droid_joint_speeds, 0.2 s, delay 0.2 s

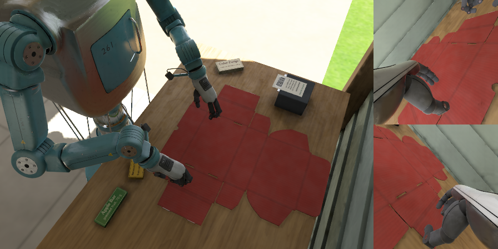R joints 5 27 -19 120 13 -74 22, 424 -216 840, 0 0 -100, 99 13 0, 28, tips 16 14 113, 17 70 108, 6 44 74. L joints 17 22 -44 119 7 -78 31, 400 78 844, 0 0 -100, -94 35 0, 55, tips 15 -14 125, 21 -83 126, 4 -85 125. Torso joints 346. Base. Camera 635 -550 1689, -26 52 -81, 90 44 0

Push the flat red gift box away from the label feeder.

[-0.06, -0.19, -0.16, 0.12, -0.29, -0.16, 0.14, 0.82, -0.006, 0.005, 0.000, 0.007, -0.040, -0.009, 0.000, 0.000, -0.009, 0.29, 0.12, -0.10, -0.33, 0.65, 0.40, -0.68, 0.38, 0.000, 0.000, 0.000, 0.000, 0.000, 0.000, 0.000, 0.000, 0.000, 0.000, 0.000, 0.000, 0.00]
